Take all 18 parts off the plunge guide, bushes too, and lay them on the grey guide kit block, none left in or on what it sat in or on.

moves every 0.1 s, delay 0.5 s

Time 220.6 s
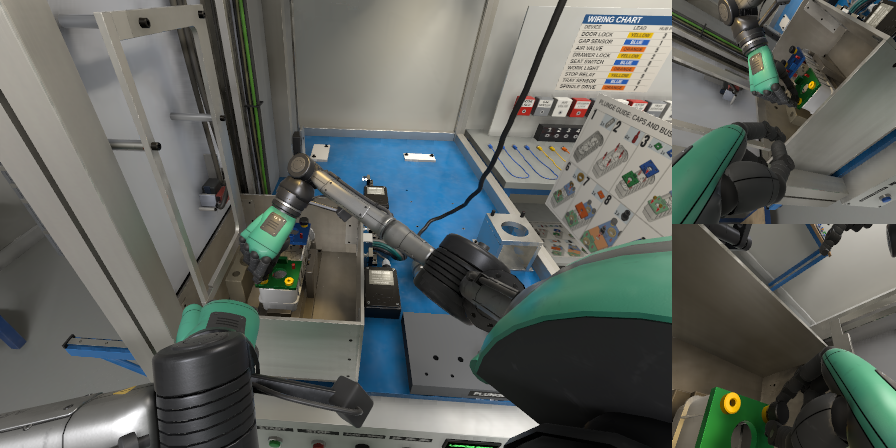C536 R467619360468595501471492405008t516530624i516562626m507545563r490543556l478542551e540579323 L469595300465593508502509400000t533422595i529390621m505460564r490463559l478462554e403555249 E464536

R499500498500504499500t500512497i501488496
R498499498500510500500t500504499i500496499
R498499498501521500500t501500500i500501500
R499499497501532500500t500499500i501502500
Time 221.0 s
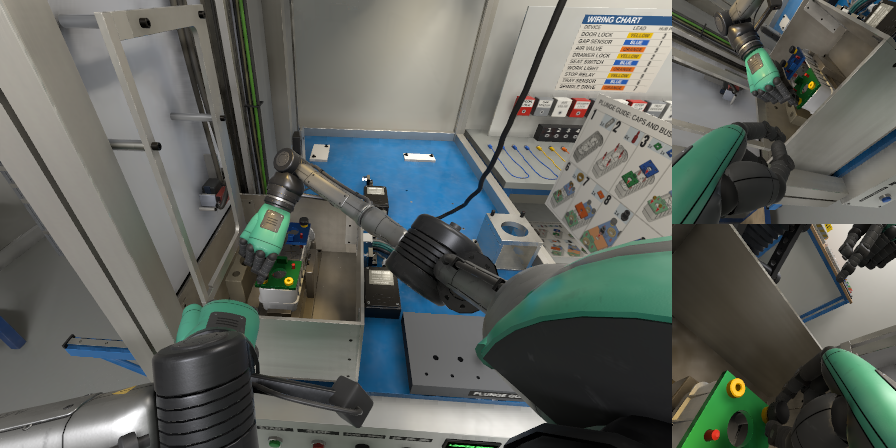C536 R467619360468595496487491401008t516530624i516562626m507545563r490543556l478542551e533575324 L469595300465593508502509400000t533422595i529390621m505460564r490463559l478462554e403555249 E464536

R500500497500541501500t499499500i500502500
R499500497500546501500t499498500i500502500
R499500498499548499500i500502500
R498499498497548499500
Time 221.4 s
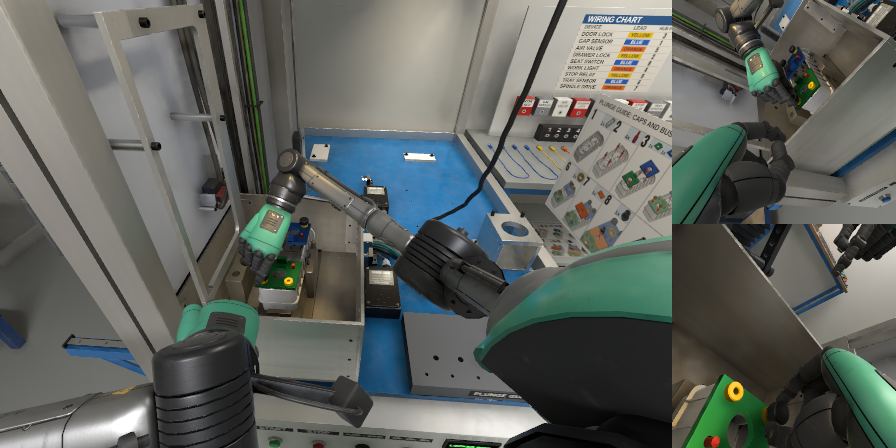C536 R467619360469595502470492405010t517529624i516563626m507545563r490543556l478542551e540579323 L469596300465593508502509400000t533422595i529390621m505460564r490463559l478462554e403555249 E464536

R498499499496548499500i500502500m500499503r500499502l500499501e521513482
R498500500495548499500i499501500m500500506r500497503l501498505
R498500501493549500500i499501500m500500506r500499505l500499503
R498500502492548502500m500500506r500499503l501498505
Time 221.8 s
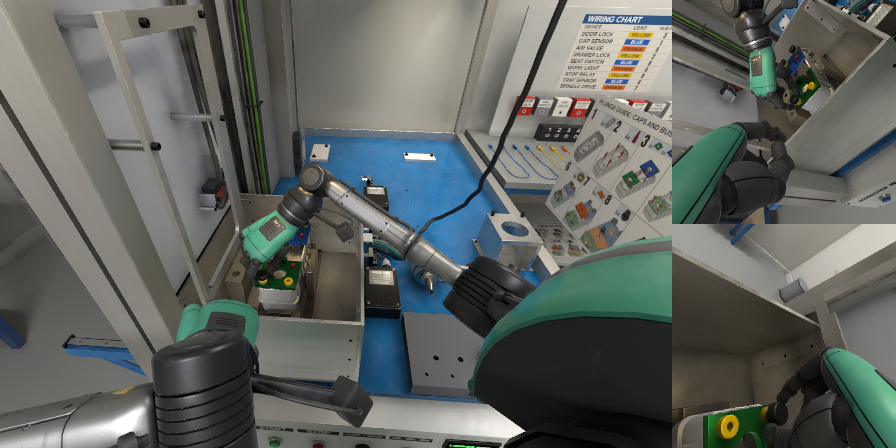C536 R467619360478595521418493443014t516527624i516566626m507545563r490543556l478542551e558588315 L469595300465593508502509400000t533422595i529390621m505460564r490463559l478462554e403555249 E464536

R499500502491548503500t499500500m500500502r500500502l501499504e483520483
R500500502491547505500m499500502r500500502
R501500502493540505500m499500502r500500502l500500502
R501501501495531504500r500500502l500500502
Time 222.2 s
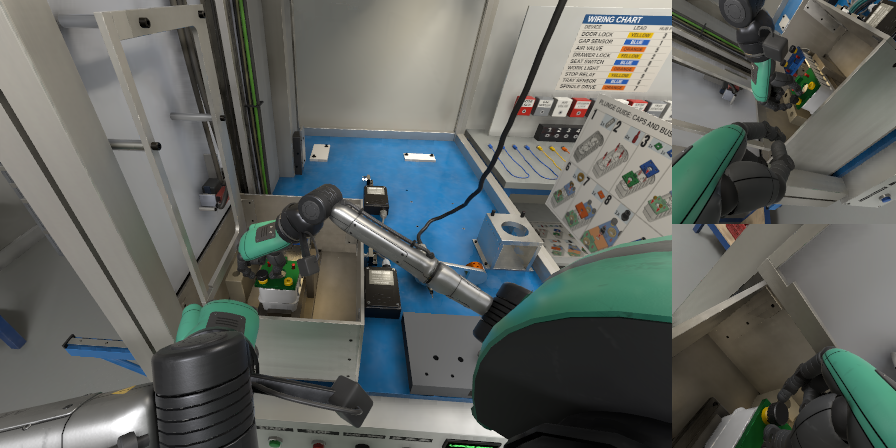C536 R466619359495597522401492512014t516526624i515567626m507544568r490541559l478540554e563593308 L469595300465593508502509400000t533422595i529390621m505460564r490463559l478462554e403555249 E464536

R501501501497518502500m500500502r500500502
R500501501499507500500m500500502r500500502
Rr500500502
R500500500
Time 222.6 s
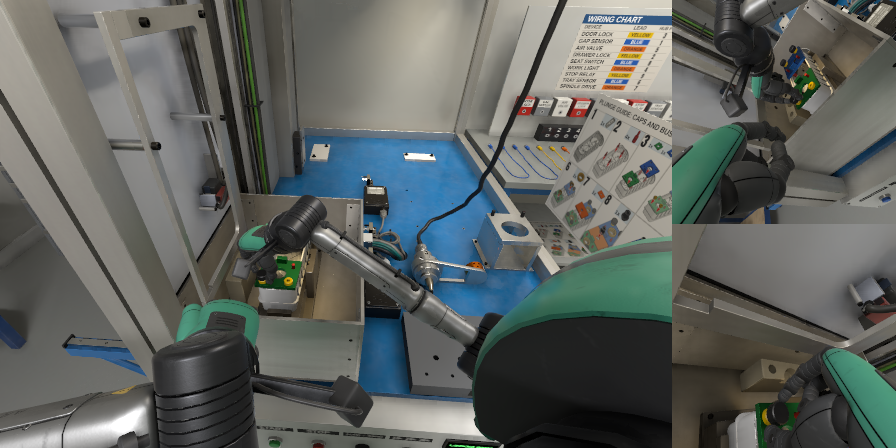C536 R467618360498599511430491571015t515526624i515568626m506544572r490541562l479539558e555601301 L469595300465593508502509400000t533422595i529390621m505460564r490463559l478462554e403555249 E464536

Rt500503500i500496500
R500499499500499500500t500505500i500494500
R500499500500497501500i500494500
R500500500501495501500t500502500
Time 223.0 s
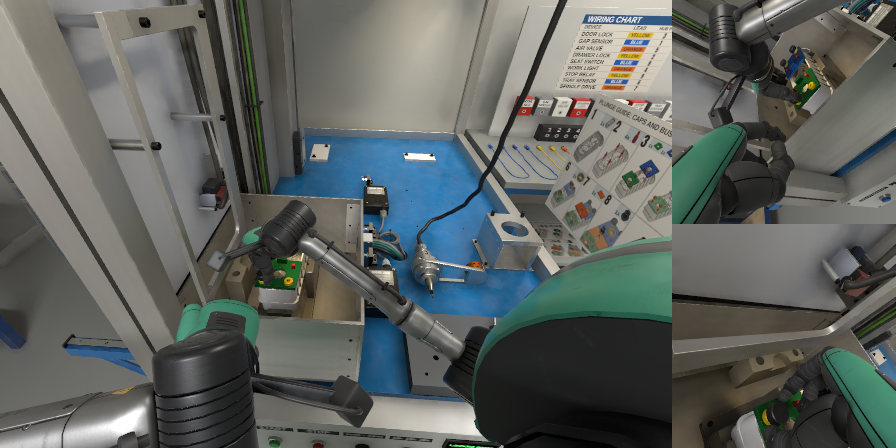C536 R467619360498600508443492582015t515526624i515568626m506544574r490541565l479539560e552603299 L469595300465593508502509400000t533422595i529390621m505460564r490463559l478462554e403555249 E464536

R500500500501492500500t501505498i501493498m500500499l500500499
R500500500500484500500t501512497i502488496m500500497r500500497l500500497
R500500501499474500500t501516495i502484494l501500497
R501499501500464500500t502516495m500500497r500500497
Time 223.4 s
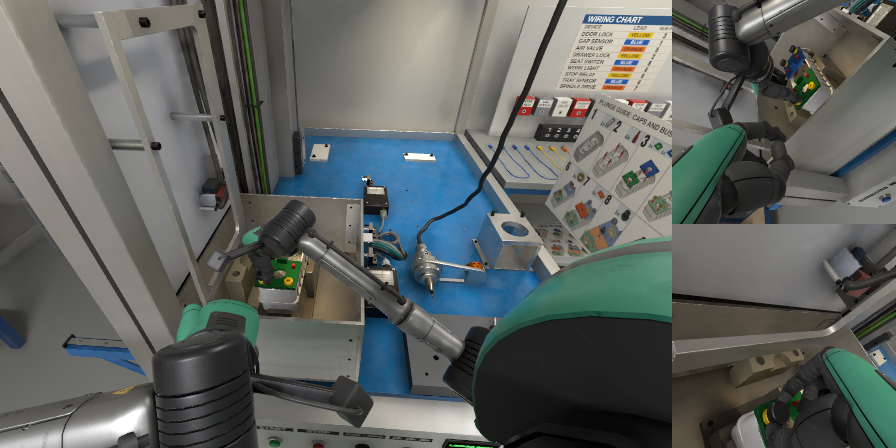C536 R467618360497600508442491581010t515529625i515564626m506544574r490541566l479539560e553603300 L469595300465593508502509400000t533422595i529390621m505460564r490463559l478462554e403555249 E464536

R501499500500458500500t502517495m500500497r500500497l501501498
R500499501500456500500m500500497l501500498e500483519
R500499501500456501500m500500497r500500497l500500498
R500499500499463501500m500500497r500500497l500500498
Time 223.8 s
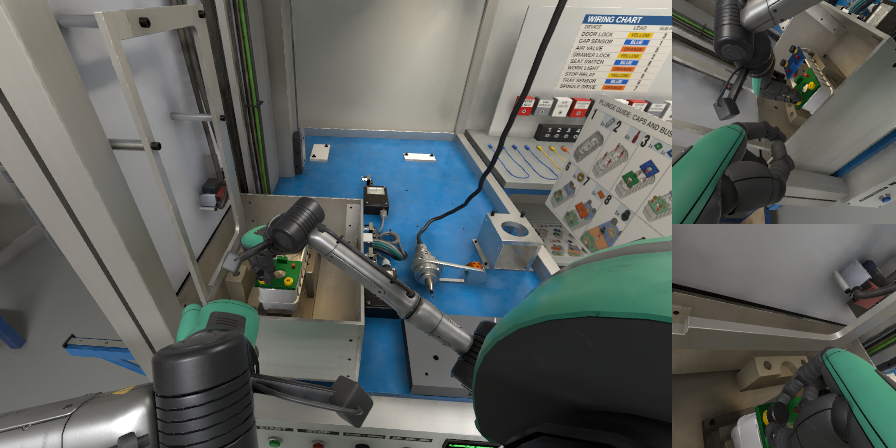C536 R466619360495600508424492564009t515529624i516562625m506544572r490541563l479539557e557600302 L469595300465593508502509400000t533422595i529390621m505460564r490463559l478462554e403555249 E464536

R499499500499474500500
R499499500500486500500m500500497r500501497l500501498
hold
Rm500500497l500501498
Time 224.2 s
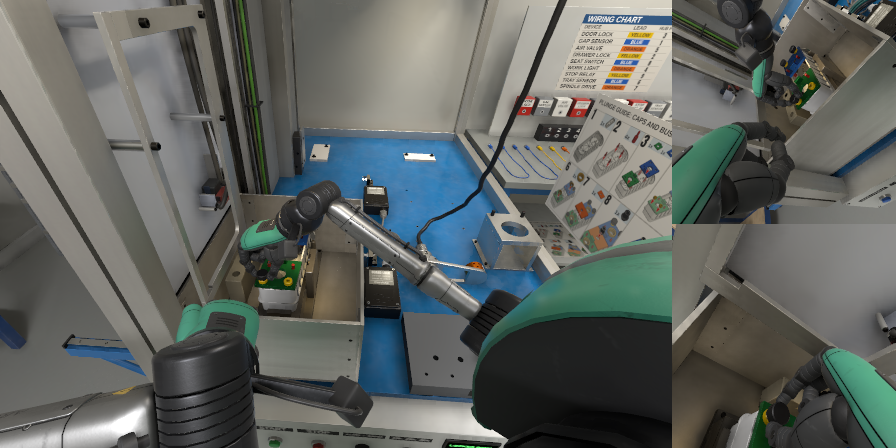C536 R466619360492600504400492506008t515530624i515562625m506544568r490541560l479540555e558593310 L469596300465593508502509400000t533422595i529390621m505460564r490463559l478462554e403555249 E464536

hold
Rm500501498r499501499l500501499
R500499500
R500498500
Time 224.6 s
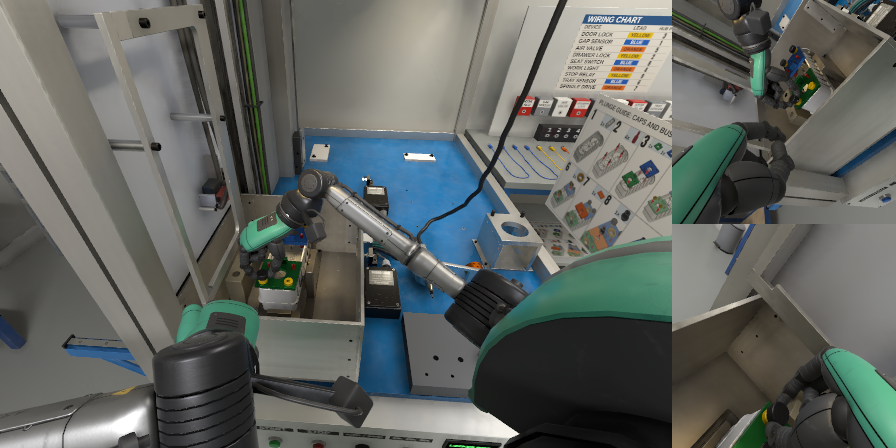C536 R466619360491600502402492481008t515530624i515562625m506544565r490541557l479541552e554590314 L469596300465593508502509400000t533422595i529390621m505460564r490463559l478462554e403555249 E464536

R500497500
R500497500
R500497500
hold
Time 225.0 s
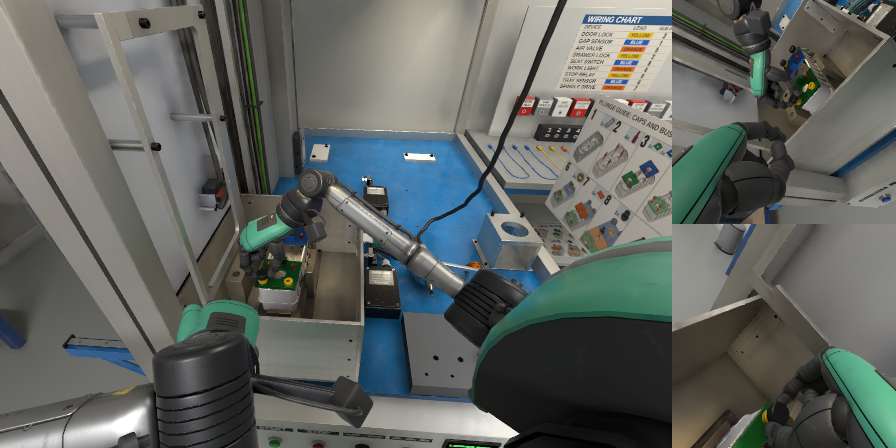C536 R466619360491600501402492481009t515530624i515562625m506545562r490542556l478542551e554590314 L469596300465593508502509400000t533422595i529390621m505460564r490463559l478462554e403555249 E464536

hold
hold
R500492499t501514496i502488496r500501500
R500484499t501512497i502490497
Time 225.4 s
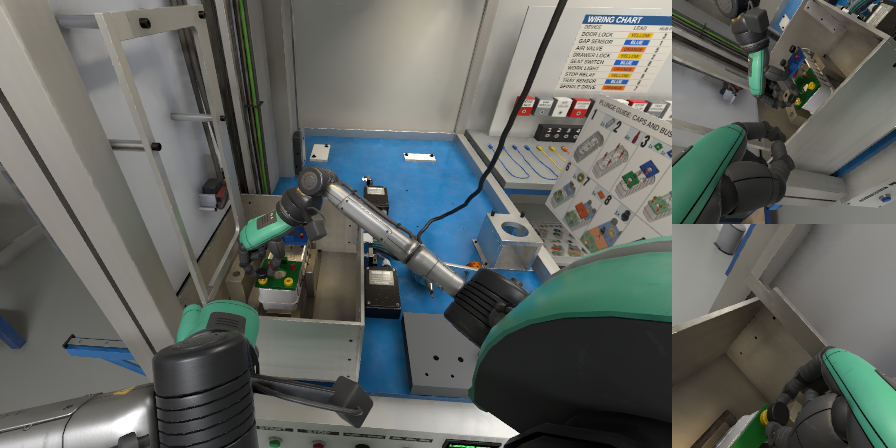C536 R466617360491600501402492481009t515530624i515562625m506545562r490542556l478542551e554590314 L469596300465593508502509400000t533422595i529390621m505460564r490463559l478462554e403555249 E464536

R502480500t500510498i501492498
R506480501499500500500t500509498i501492498
R517481503497503499500t501508498i501493498m500500501
R528483504496506498500
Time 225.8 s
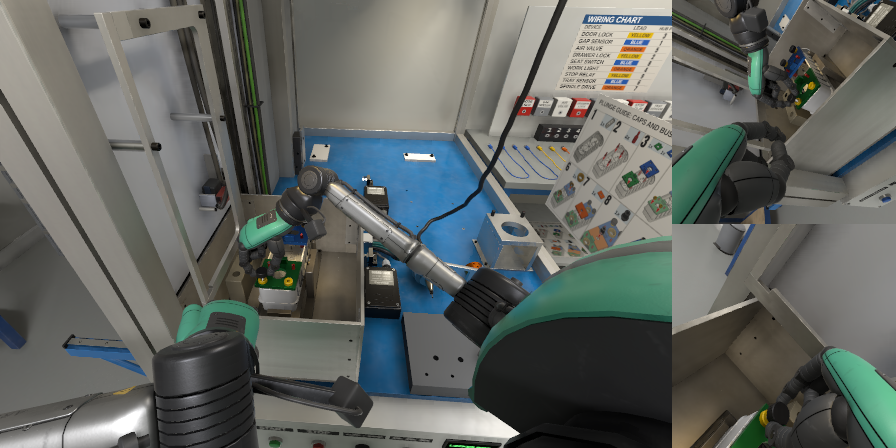C536 R466616360491600501402492481009t515530624i515562625m506545562r490542556l478542551e554590314 L469596300465593508502509400000t533422595i529390621m505460564r490463559l478462554e403555249 E464536

R539484506495508498500t501507498i501493498r500500501l501500501
R546483507493510498500m500499502
R550483508492511497500l501499501
R551484509492511497500i501494499r500499501l500499501
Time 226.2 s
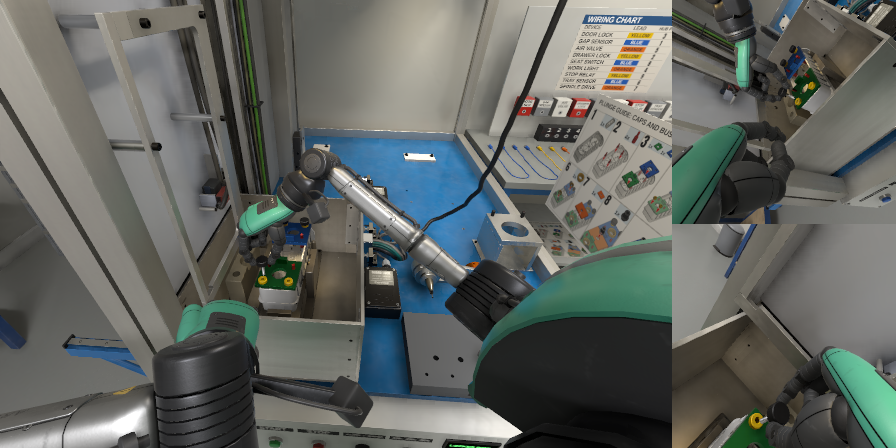C536 R470608361492600500402492483009t515530624i515563625m506545562r490543556l478542551e556587316 L469596300465593508502509400000t533422595i529390621m505460564r490463559l478462554e403555249 E464536

R552488509493511497500m500500501
R553492508493510497500
R554496506493510498500m500500501r500500501
R555499503495510499500t500506499e529496482
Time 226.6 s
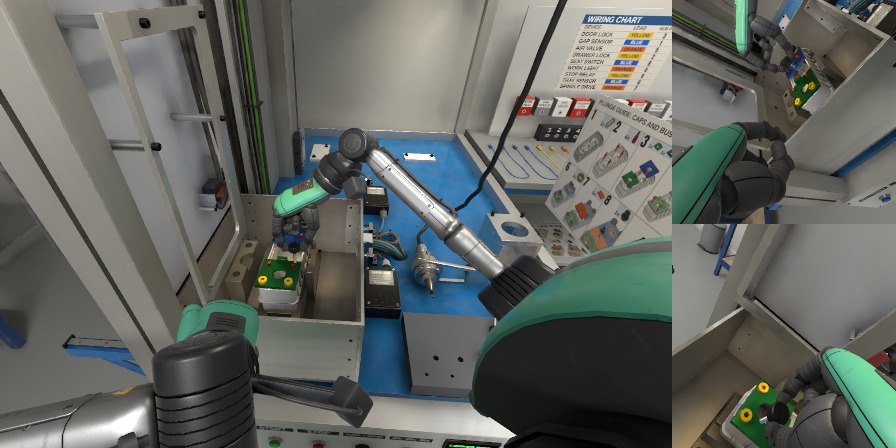C536 R489600363494599492400494499009t515530624i515563625m506544564r490543557l479542552e569584314 L469596300465593508502509400000t533422595i529390621m505460564r490463559l478462554e403555249 E464536

R554501497501508499500e529503473
R553503491507507498500e527510464
R552509488511506498500
R550518489511506498500
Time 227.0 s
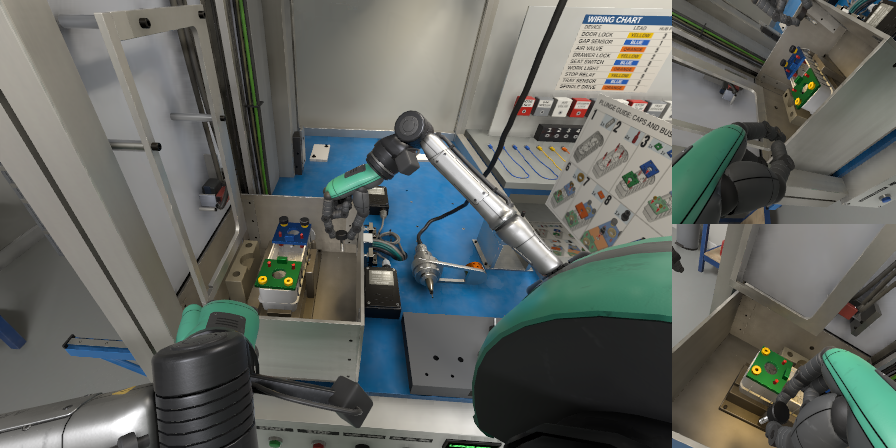C536 R512596366495598483401498515009t515530624i516564626m506544565r490542558l478541553e582579309 L469596300465593508502509400000t533422595i529390621m505460564r490463559l478462554e403555249 E464536

R546528491511506497500
R543534493511506496500
R541537494511506496500
R540539494510506496500
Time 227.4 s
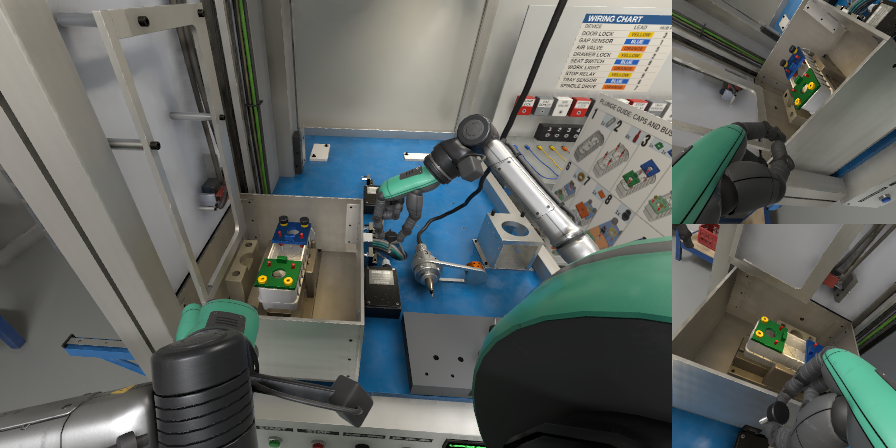C536 R535598363494599492404496526009t515530624i516563626m506544565r490542559l478541553e593584294 L469595300465593508502509400000t533422595i529390621m505460564r490463559l478462554e403555249 E464536

R539539494510506496500
R538538494511506497500
R537537495510506497500
R535535495510505497500
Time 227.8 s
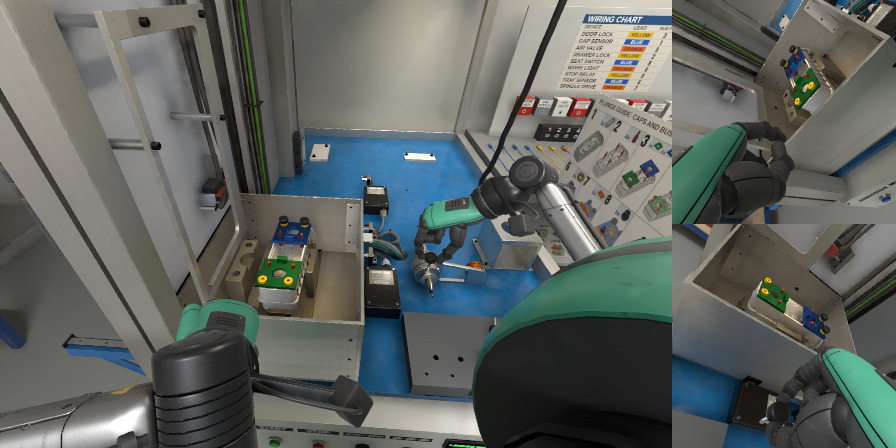C536 R554611360498600509406495534009t515530624i516563626m506544565r490542559l478541553e594593274 L469595300465593508502509400000t533422595i529390621m505460564r490463559l478462554e403555249 E464536

R529531496509504497500
R522527496507504498500
R512524497
R504521497
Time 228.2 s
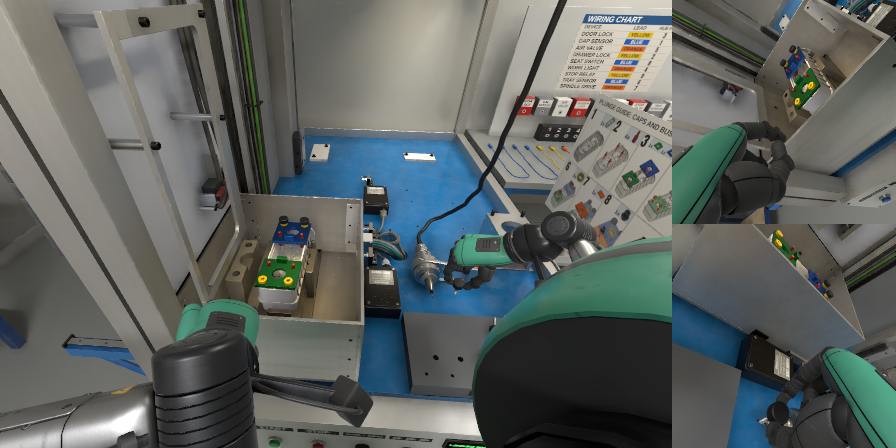C536 R571627358504597524409493542009t515530624i516563626m506544565r490542559l478541553e590598258 L469595300465593508502509400000t533422595i529390621m505460564r490463559l478462554e403555249 E464536

R498517495
R496513491t502506498l501500501
R495510490
R495510491
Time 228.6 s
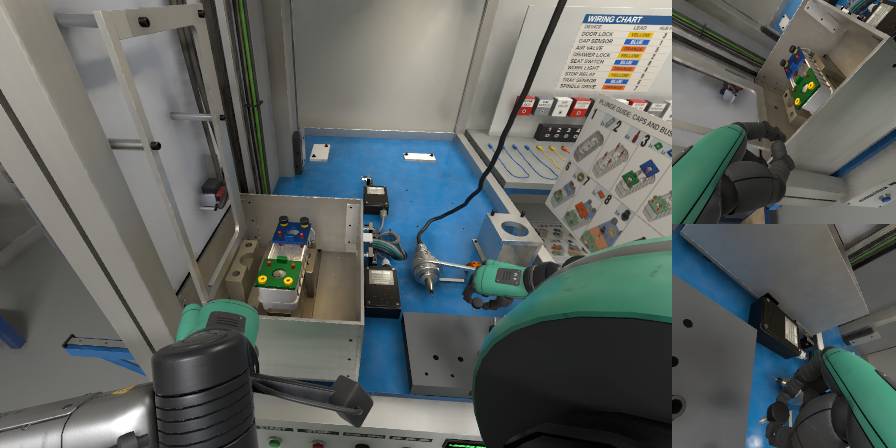C536 R581641356508594533411492546009t515530624i516563626m506544565r490542559l478541553e586601251 L469595300465593508502509400000t533422595i529390621m505460564r490463559l478462554e403555249 E464536

R496511493
R497510495
R498506497
hold
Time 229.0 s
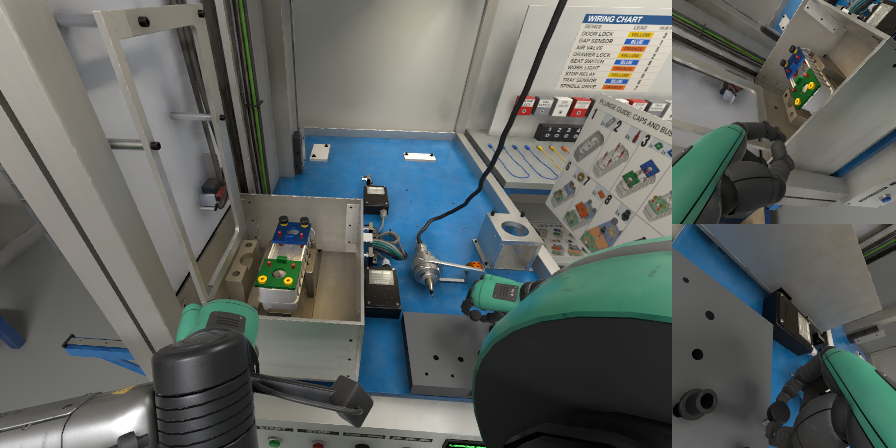C536 R580646353508594533411492546009t515530624i516563626m506544565r490542559l479541553e584602247 L469595300465593508502509400000t533422595i529390621m505460564r490463559l478462554e403555249 E464536

hold
R500499500
hold
hold
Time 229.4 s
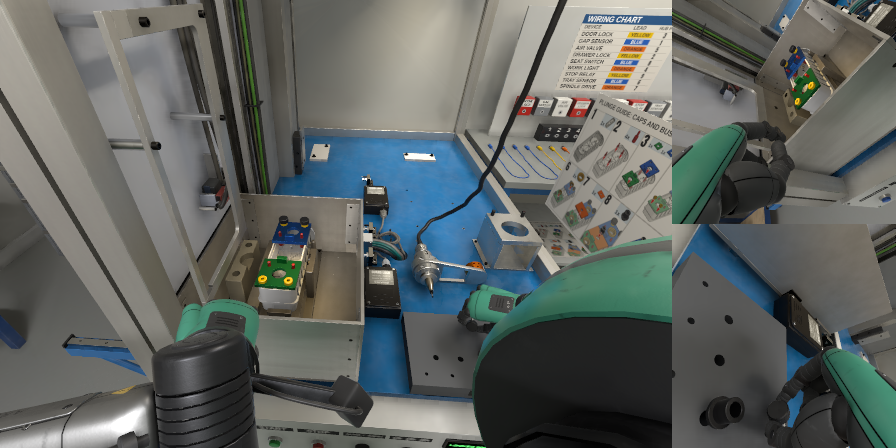C536 R578650351508594533411492546009t516530624i516564626m506544565r490542559l479541553e582602245 L469595300465593508502509400000t533422595i529390621m505460564r490463559l478462554e403555249 E464536

Rt500505499m500500501
R501499501
hold
hold
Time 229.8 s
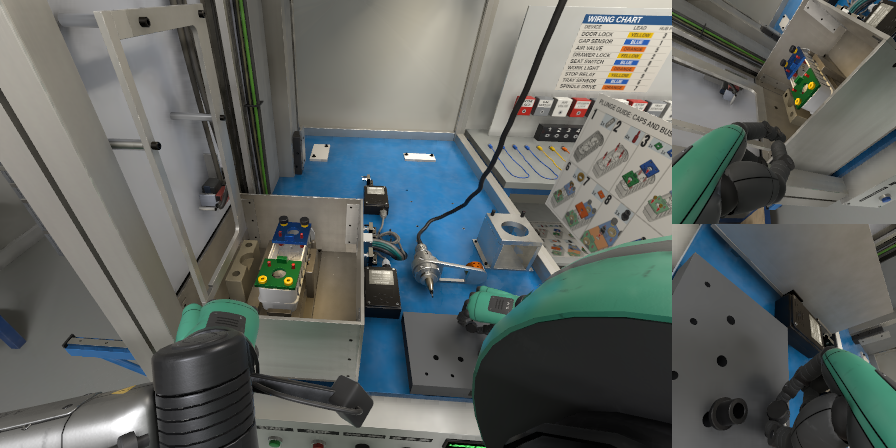C536 R578650351508594533411492546009t516530624i516564626m506544565r490542559l479541553e582602245 L469595300465593508502509400000t533422595i529390621m505460564r490463559l478462554e403555249 E464536

hold
Rt500503499i500497499
R500500500499500501500t500501500i500501500
R500500501498500501500t500499500
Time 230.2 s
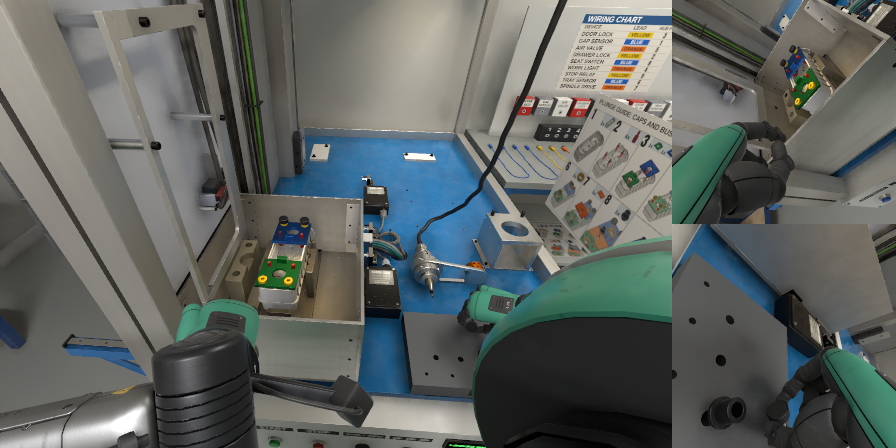C536 R579650351508594533411492546009t516530624i516563626m506544566r490542559l479541553e583602245 L469595300465593508502509400000t533422595i529390621m505460564r490463559l478462554e403555249 E464536

R500500501497500501500t500498500i500501500
R500500501497500501500t500497500i500502500
R500499501497500502500t500497500i500503500
R500498500496500503500i500504500m500500502r500500502l500499501
R501498500496500502500t500499500m500501503r500500503l500500503
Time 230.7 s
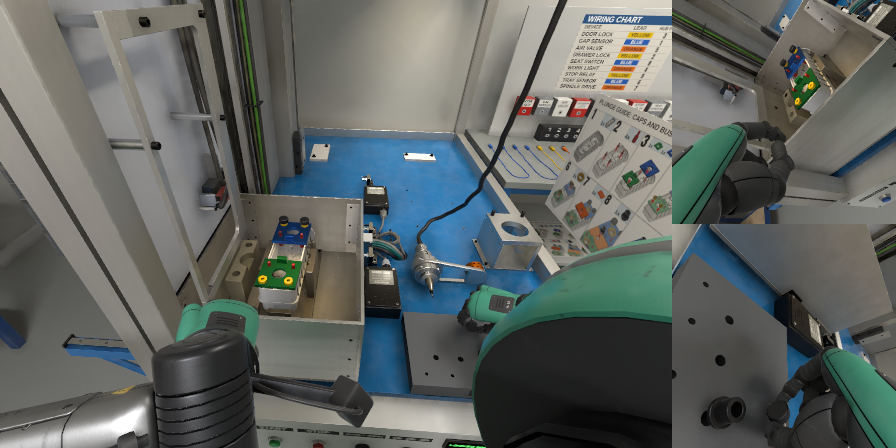C536 R579650351507594532411492546010t516529624i516565626m506544566r490542559l479541553e583602246 L469595300465593508502509400000t533422595i529390621m505460564r490463559l478462554e403555249 E464536

R501497501496500502500m500501504r500501503
R500495501496500502500i500500499m500501503r500500502l500500503
R500488501497500502500m500500502r500500502
R499479501497500501500m500500502
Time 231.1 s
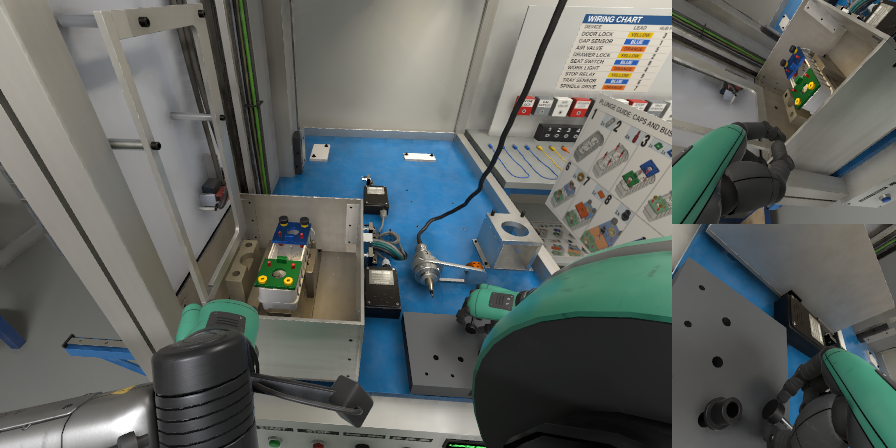C536 R578650351505596527412491546015t515526624i516568626m506544567r490542559l479541554e584602249 L469595300465593508502509400000t533422595i529390621m505460564r490463559l478462554e403555249 E464536

R492469502496500501500i499499500r500500502l500500501
R484463504496500502500m500500502
R473461507495500503500r500499501
R464461510494500503500m500499501r500499501l500499501
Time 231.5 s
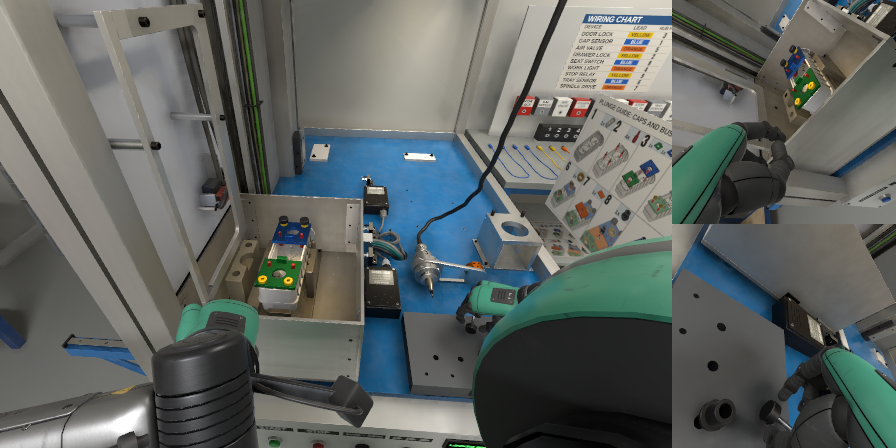C536 R579647351502598522412491547016t515525624i516569625m506545571r490542563l478540557e586601251 L469595300465593508502509400000t533422595i529390621m505460564r490463559l478462554e403555249 E464536

R461462511494500503500m500499501
R460462511494500504500r500499501l501499501
R460462510494500504500
R460463510494500504500
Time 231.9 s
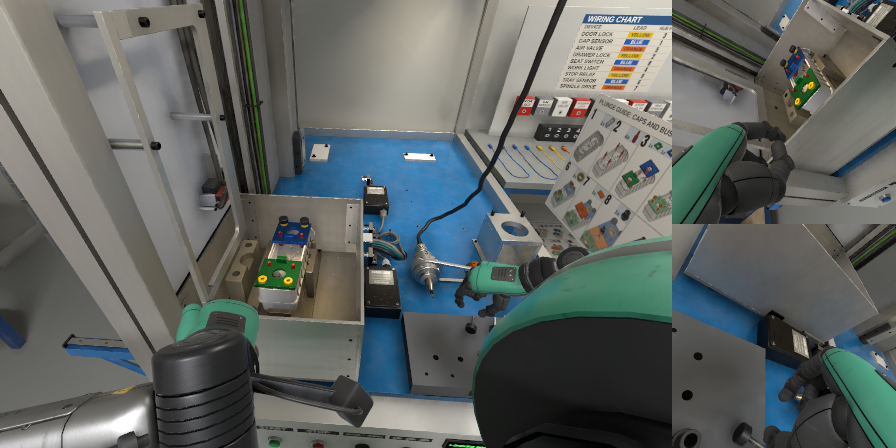C536 R571632353499599516412492547016t515525624i515568625m507545573r490542565l478540558e590599255 L469595300465593508502509400000t533422595i529390621m505460564r490463559l478462554e403555249 E464536

R458465511494500504500
R456469512494500503500
R452478513495500503500
R449487514495500504500
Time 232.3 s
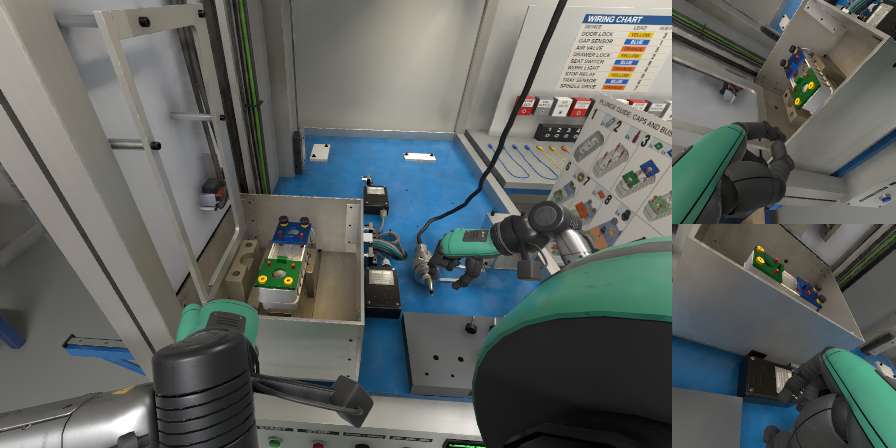C536 R554616358494600507413492548015t515525624i515568625m507544574r490540566l479539559e592596268 L469595300465593508502509400000t533422595i529390621m505460564r490463559l478462554e403555249 E464536

R449494519497502503500
R451498525499504500500e480493535
R454500532503507497500e476493534
R457500537507510495500e473492532
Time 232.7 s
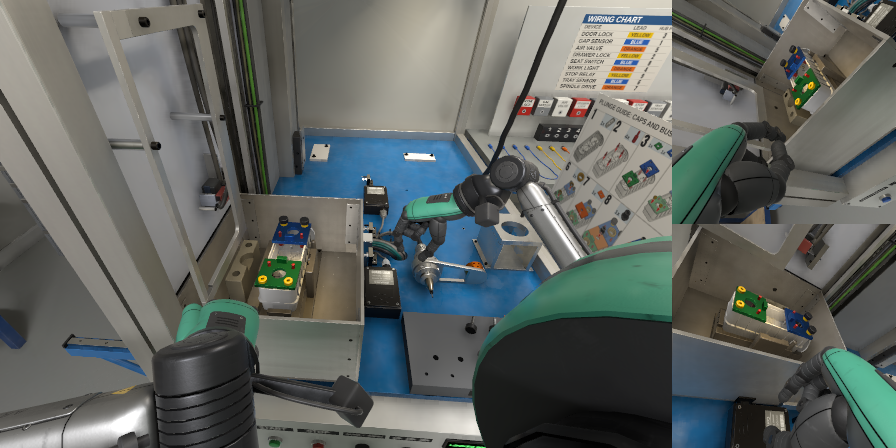C536 R534603363490599498413492549015t515525624i515568625m507544574r490540566l479539560e591592285 L469595300465593508502509400000t533422595i529390621m505460564r490463559l478462554e403555249 E464536

R459503539509511494500e468494529
R460507539509511493500e462497526
R461512537508511493500
R463515535507510493500
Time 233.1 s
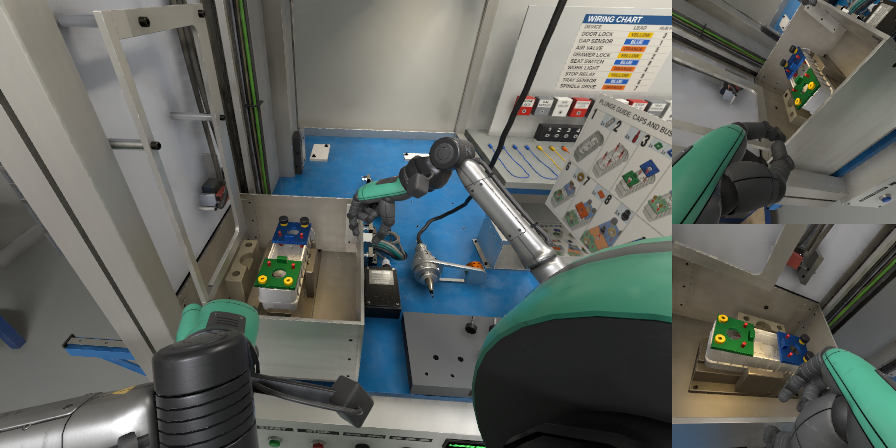C536 R514601374491599496416494554015t515525624i515568625m507544574r490540566l479539560e583587301 L469595300465593508502509400000t533422595i529390621m505460564r490463559l478462554e403555249 E464536

R469516530507509493500
R475515524506507494500
R481512517505505496500
R486508511503503497500
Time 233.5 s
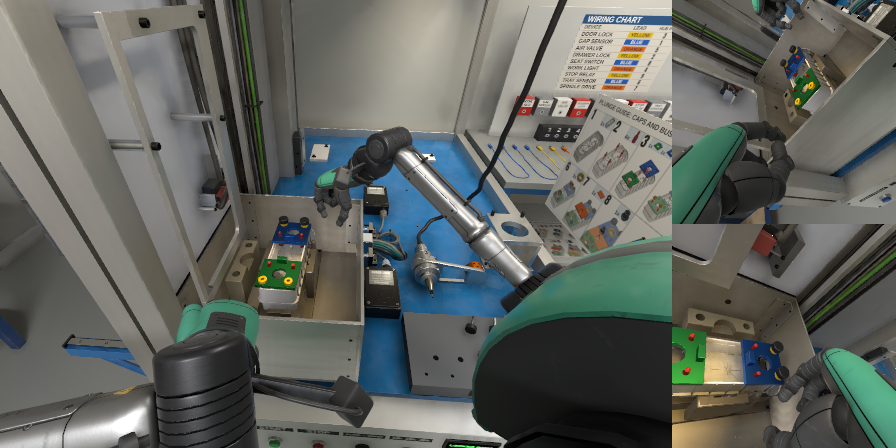C536 R498605391502600507426497567015t515525624i515568625m507544574r490540566l479539560e567585314 L469595300465593508502509400000t533422595i529390621m505460564r490463559l478462554e403555249 E464536

R493505506
hold
R499501500501500500500
hold
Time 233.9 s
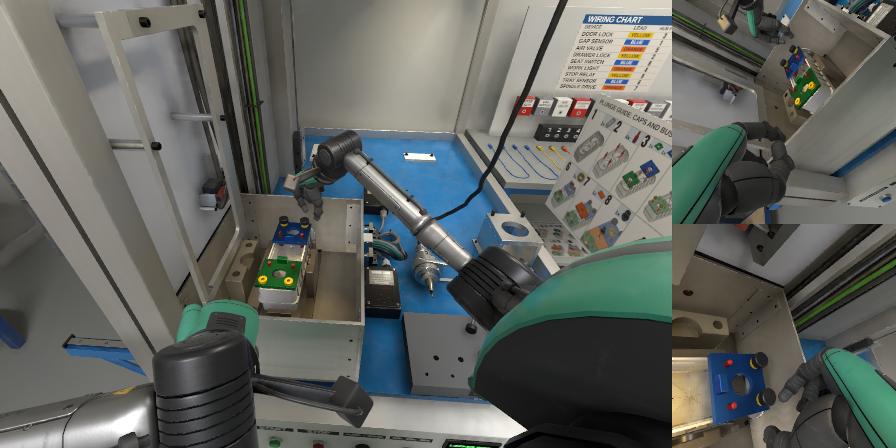C536 R488610403512598512433499574015t515525624i515568625m507544574r490540566l479539560e553584319 L469595300465593508502509400000t533422595i529390621m505460564r490463559l478462554e403555249 E464536

hold
hold
hold
hold
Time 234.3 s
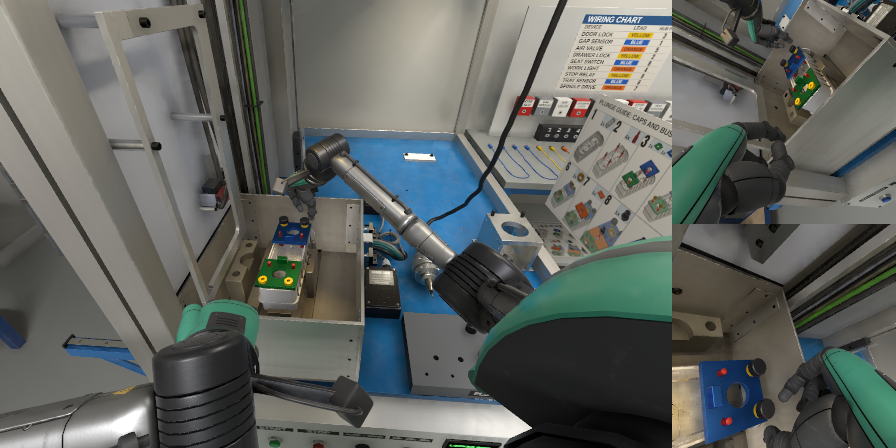C536 R486612404514598514434499575015t515525624i515568625m507544574r490540566l479539560e550583319 L469595300465593508502509400000t533422595i529390621m505460564r490463559l478462554e403555249 E464536

R500500499
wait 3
R499505503
R498510507500501501500
R497512507
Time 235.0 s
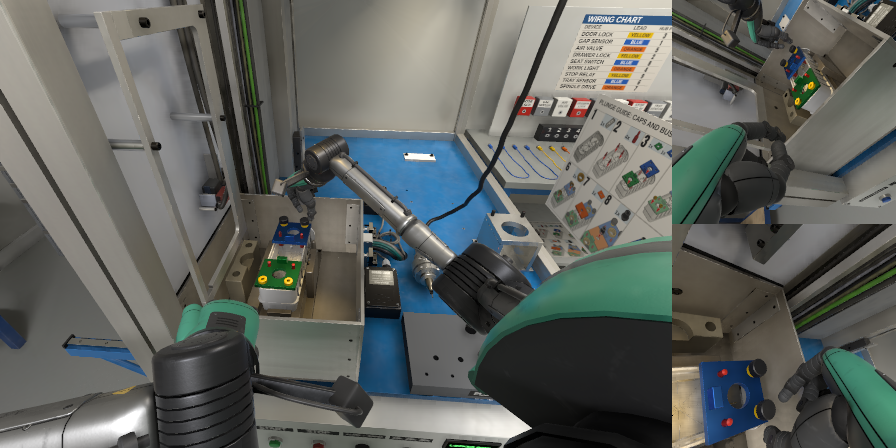C536 R485612404514598514434499575015t515525624i515568625m507544574r490540566l479539560e550584319 L469595300465593508502509400000t533422595i529390621m505460564r490463559l478462554e403555249 E464536

R498512505
R499511503
R500509502
R500505500
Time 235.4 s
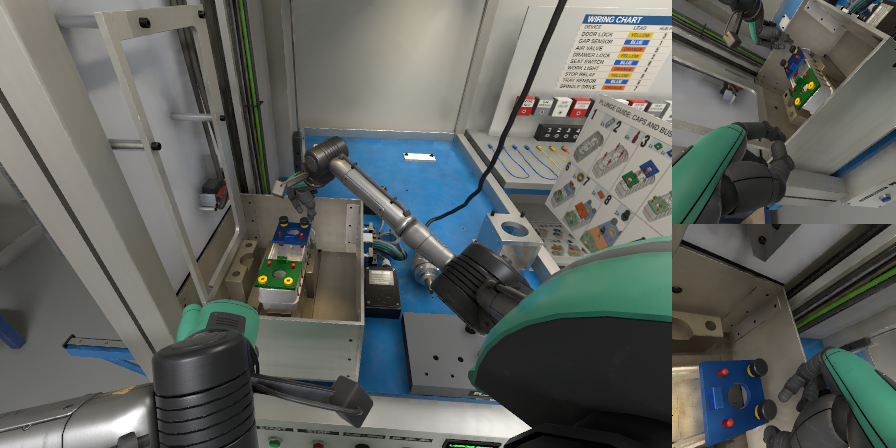C536 R485614406513598514435498576015t515525624i515568625m507544574r490540566l479539560e549584319 L469595300465593508502509400000t533422595i529390621m505460564r490463559l478462554e403555249 E464536

hold
hold
hold
R500499500501499500500t499504500i500495500
